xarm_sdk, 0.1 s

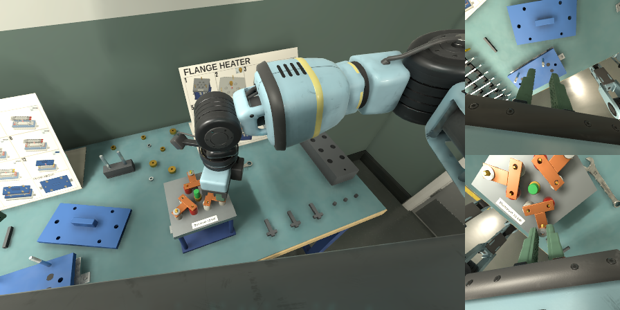R 374 -16 179, -1 0 -100, 96 -29 -1, 15. L 339 398 251, 0 0 -100, -53 -85 0, 25. Base. Head -7 50. Camera 121 -9 613, 63 -8 -77, -12 -99 0
right.set_servo_cartesian([374.0, -15.8, 179.2, -179.6, 0.0, 73.3])
right.set_gripper_position(114)
left.set_servo_cartesian([339.2, 398.0, 250.9, 179.9, -0.1, -31.9])
left.set_gripper_position(192)
base.move(0.0, 0.0, 0.0)
head.move(-7.0, 50.3)

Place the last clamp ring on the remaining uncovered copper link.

right.set_servo_cartesian([374.9, -15.8, 176.5, -180.2, 0.4, 73.3])
right.set_gripper_position(0)
left.set_servo_cartesian([339.1, 398.0, 251.0, 179.9, -0.1, -31.9])
